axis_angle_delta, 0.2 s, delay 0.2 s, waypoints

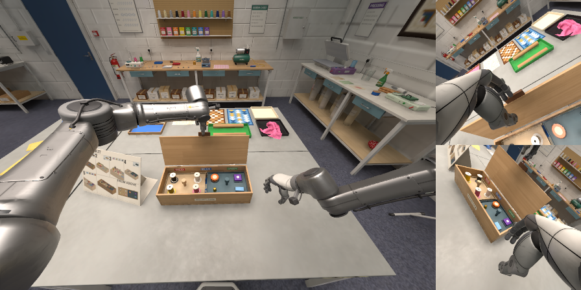R 476 -251 249, -7 -3 -100, 87 48 -7, 51, tips 13 17 134, 25 85 135, 6 85 135, -11 43 71. L 785 77 385, -14 -1 -99, -98 -11 14, 39, tips 14 -23 134, 25 -78 136, 7 -78 135, -11 -44 71. Base. Head 0 41. Camera 142 -2 845, 75 0 -66, 0 -100 0

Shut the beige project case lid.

right position: 0.0 0.0 0.1; rotation: -0.25 0.14 0.96 0.7; gripper: 5.0; thumb: 0.0 0.0 0.0; index: 0.1 -0.1 0.0; ring: 0.0 0.0 -0.1
left position: 4.0 0.0 -2.0; rotation: -0.05 -0.05 -1.00 3.7; gripper: 3.9; thumb: 0.0 0.0 0.0; index: 0.0 0.0 0.0; middle: 0.0 0.0 0.0; ring: 0.0 0.0 -0.1
